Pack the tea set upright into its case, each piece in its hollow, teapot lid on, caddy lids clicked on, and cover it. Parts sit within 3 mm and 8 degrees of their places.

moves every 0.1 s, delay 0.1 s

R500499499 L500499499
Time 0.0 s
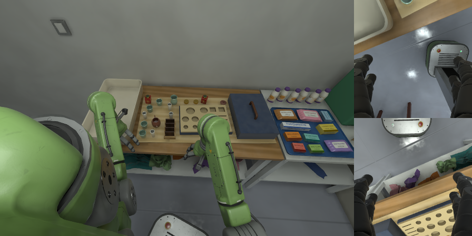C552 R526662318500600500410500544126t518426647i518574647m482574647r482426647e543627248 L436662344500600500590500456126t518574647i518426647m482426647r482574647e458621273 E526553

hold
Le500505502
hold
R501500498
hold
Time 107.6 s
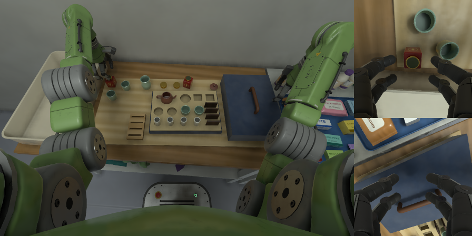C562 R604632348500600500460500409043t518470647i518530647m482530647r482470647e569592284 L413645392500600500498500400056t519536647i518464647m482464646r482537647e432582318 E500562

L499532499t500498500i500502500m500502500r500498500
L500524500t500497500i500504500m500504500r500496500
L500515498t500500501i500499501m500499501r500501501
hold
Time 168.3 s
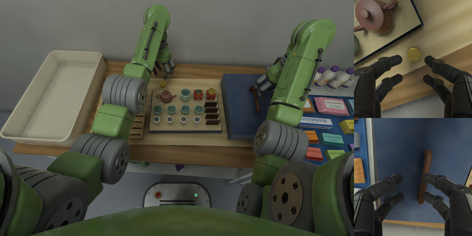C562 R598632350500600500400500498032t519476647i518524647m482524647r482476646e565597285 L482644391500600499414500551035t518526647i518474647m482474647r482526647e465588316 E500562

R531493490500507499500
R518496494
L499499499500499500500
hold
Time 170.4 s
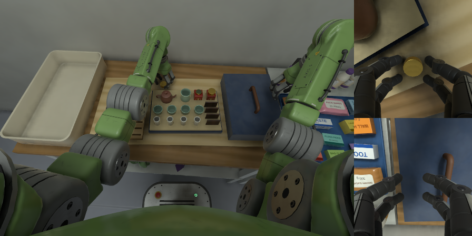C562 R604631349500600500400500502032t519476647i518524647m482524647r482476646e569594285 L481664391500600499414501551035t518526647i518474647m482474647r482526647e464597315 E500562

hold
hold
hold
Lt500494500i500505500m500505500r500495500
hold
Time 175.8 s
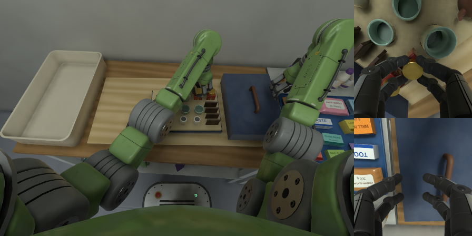C562 R604630349500600500400500502032t519476647i518524647m482524647r482476646e569594285 L524648367502600502430500571009t519511647i518486646m482484647r482515646e482595300 E500562

L499497499
L499492498
L499492498
hold
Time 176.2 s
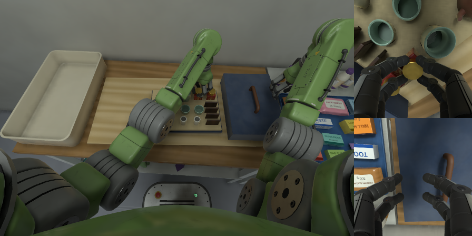C562 R604630349500600500400500502032t519476647i518524647m482524647r482476646e569594285 L524646366502600502430500571009t519511647i518486646m482484647r482515646e482594300 E500562

hold
Lt499495498i500506498m500508497r500493498
Lt499496498i500505498m500507497r500494498
L499503499
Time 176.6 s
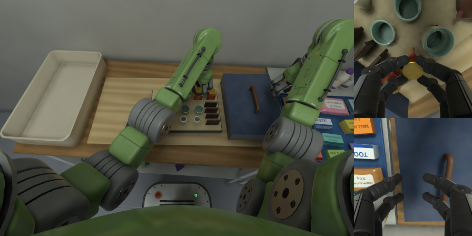C562 R604630349500600500400500502032t519476647i518524647m482524647r482476646e569594285 L524646366502600502430500571009t519511647i518486646m482484647r482516646e482594300 E500562

L499506499
Lm500507498
L499501499
hold
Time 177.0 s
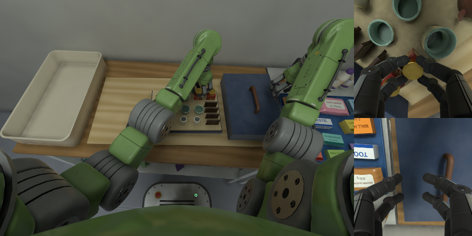C562 R604630349500600500400500502032t519476647i518524647m482524647r482476646e569594285 L524648366502600502430500571009t519512646i518486646m482484647r482516646e482595300 E500562

hold
Li500505499r500494498
L499498499t499500499i500501500m500504499r500497499
Lt499507500i500495501m500497500r500504500
L499498499t499511500i500491500m500493500r500508500
L499497499t500511500i500490500m500492500r500508500
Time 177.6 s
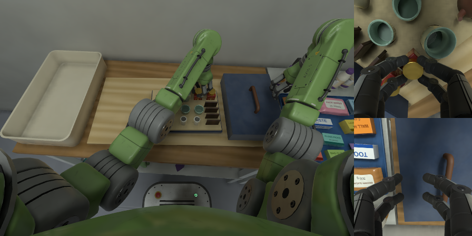C562 R604630349500600500400500502032t519476647i518524647m482524647r482476646e569594285 L524648366502600501430500571019t518518646i518482646m482481647r482519646e482595300 E500562

L499496499t500508500
Lt500503500i500497500m500497500
Lr500501500
Lt500499500
hold
R499498499 L499498498
R499494499 L499494498
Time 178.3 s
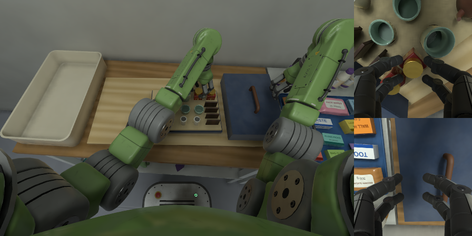C562 R604630349500600500400500502032t519476647i518524647m482524647r482476646e569594285 L524647366502600501430500571032t518524646i518476646m482476647r482524646e482595300 E500562

R499486499e500486501 L499486499e501489501
R499478498e500478501 L499478499e501480502
R499472498e501474501 L499472499e501474502
R499472498e501474502 L499473498e501474501
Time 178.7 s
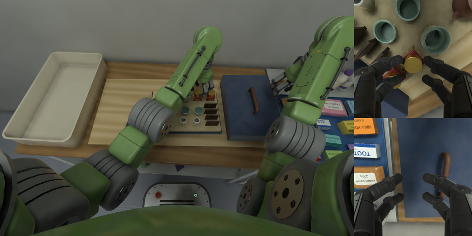C562 R604629349500600500400500502032t519476647i518524647m482524647r482476646e569591285 L524645366502600502430500571032t518524646i518476646m482476647r482524646e482593300 E500562

R499474499e501475502 L499475499e501475501
R499481499e500481501 L499481499e501479501
R499490499e500490501 L499489499e501487501
L499496499
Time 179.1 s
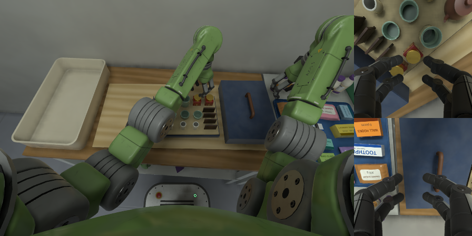C562 R604629349500600500400500502032t519476647i518524647m482524647r482476646e569592285 L524645366502600501430500571032t518524646i518476646m482476647r482524646e482593300 E500562

hold
hold
hold
R487508502t500501500i500499500m500499500 L484499495
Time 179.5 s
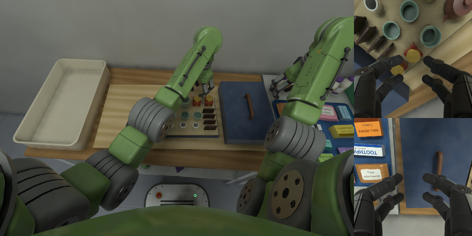C562 R604629349500600500400500502032t519476647i518524647m482524647r482476646e569592285 L524645366502600501430500571032t518524646i518476646m482476647r482524646e482594300 E500562

R474520505r500501501 L468499492500501500500
R464529506 L455500489
R461531507501500500500r500501500e484522495 L448500488500502500500
R465529507e486519497 L445499487500503500500e484506490
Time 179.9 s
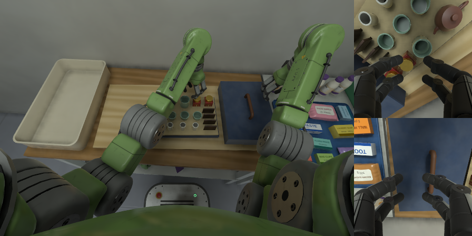C562 R592640352500600500400500502030t519477647i518523647m482523647r482476647e563601284 L508646363502600502431500572032t518524646i518476646m482476647r482524646e472599293 E500562

R473522506e493510499 L446499487499503501500e474510483
R485513502 L446500486499504501500
L446500486499504501500
L446500486499504501500
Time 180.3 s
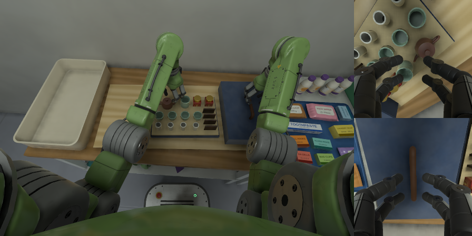C562 R585647353500600500400500502030t519477647i518523647m482523647r482477646e560604283 L486645357502600502435500576032t518524646i518476646m482476647r482524646e462603285 E500562

Re502505504 L445500487500504501500
L445500487500504501500
L445499487499504501500
L446499487499504501500
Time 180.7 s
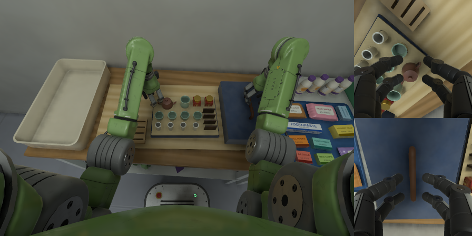C562 R585646354500600500400500502030t519477647i518523647m482523647r482477646e561605283 L466646353501600502439499579032t518524646i518476646m482476647r482524646e453605278 E500562

L447499487499504501500
L447499487499504501500
L446499487499504501500
L446499487500504501500
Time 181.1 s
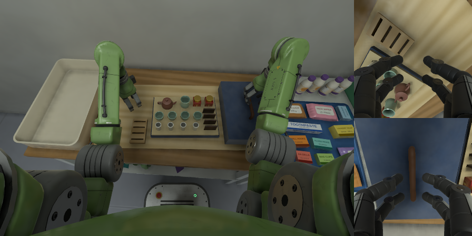C562 R585646354500600500400500502030t519477647i518523647m482523647r482477646e561605283 L444645348501600501444500583032t518524646i518476646m482476647r482524646e447606274 E500562

L446500486500504501500
L447500486500504501500
L447500487499503501500
L447499487499503501500
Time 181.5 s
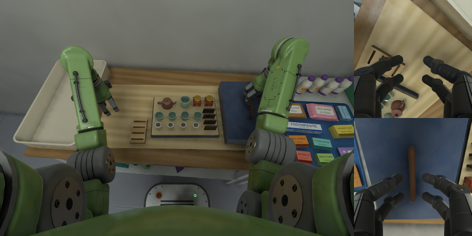C562 R585646354500600500400500502030t519477647i518523647m482523647r482477646e561605283 L422645343501600501448500586032t518524646i518476646m482476647r482524646e441608272 E500562

L449499487500502501500
L456499489e486498503
Re501502501 L466499492
L481499495
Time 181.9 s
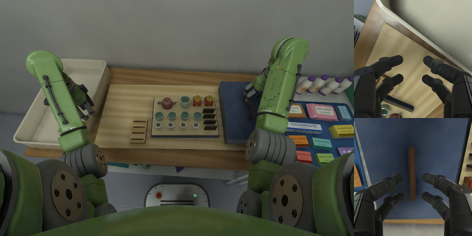C562 R585647354500600500400500502030t519477647i518523647m482523647r482477646e561605283 L402646338501600500450500587032t518524646i518476646m482476647r482524646e435607274 E500562

hold
hold
hold
hold
